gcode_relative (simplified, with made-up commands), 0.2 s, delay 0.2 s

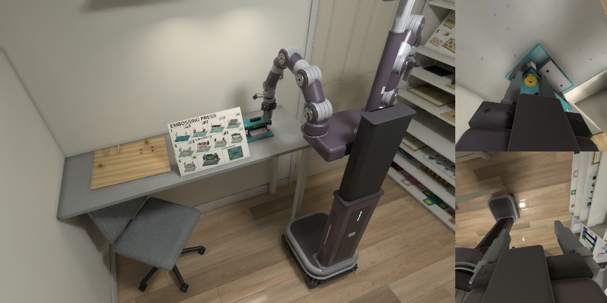R 229 -470 328, 0 0 -100, 0 -100 0, 94. L 468 231 117, 0 0 -100, -57 82 0, 38. Base. Camera -843 915 1094, 73 -22 -65, -34 -94 -5

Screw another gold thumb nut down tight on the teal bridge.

T2 G91 G1 X-0.7 Y-0.5 Z-0.8 A0.0 B0.0 C13.4 S37.7
